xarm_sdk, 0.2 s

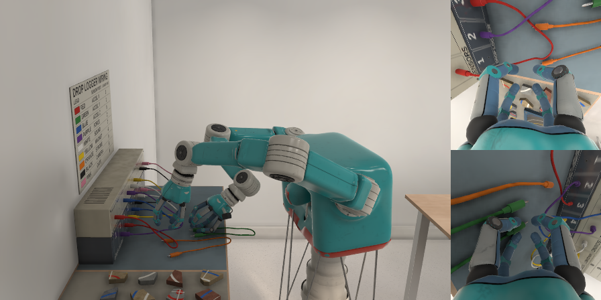R 483 40 21, 77 3 -64, 47 -69 54, 28, tips 0 -20 122, 21 0 123, 0 21 123, -19 0 122. L 582 171 109, 34 -5 -94, -76 -60 -25, 36, tips 0 25 123, 25 0 123, 0 -25 123, -25 0 123. Base. Camera 606 1255 650, -17 -94 -29, -99 17 2
right.set_servo_cartesian([483.4, 39.8, 20.7, 139.5, -33.3, 59.4])
right.set_gripper_position(186)
right.move_thumb(0.0, -19.5, 122.4)
right.move_index(21.0, 0.0, 123.0)
right.move_middle(0.0, 21.4, 123.5)
right.move_ring(-19.4, 0.0, 122.2)
left.set_servo_cartesian([582.2, 170.6, 109.0, -165.4, -14.1, -55.1])
left.set_gripper_position(244)
left.move_thumb(0.0, 24.6, 123.3)
left.move_index(24.7, 0.0, 122.9)
left.move_middle(0.0, -25.0, 123.1)
left.move_ring(-25.0, 0.0, 123.2)
base.move(0.0, 0.0, 0.0)

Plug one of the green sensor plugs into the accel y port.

right.set_servo_cartesian([482.8, 39.2, 19.2, 139.6, -33.1, 59.4])
right.set_gripper_position(206)
right.move_thumb(0.0, -22.2, 123.5)
right.move_index(21.6, 0.0, 123.2)
right.move_middle(0.0, 21.5, 123.4)
right.move_ring(-22.4, 0.0, 124.2)
left.set_servo_cartesian([582.5, 170.4, 109.1, -165.4, -14.1, -55.1])
left.set_gripper_position(240)
left.move_thumb(0.0, 24.8, 122.9)
left.move_index(24.7, 0.0, 122.6)
left.move_middle(0.0, -24.6, 122.5)
left.move_ring(-25.4, 0.0, 123.3)
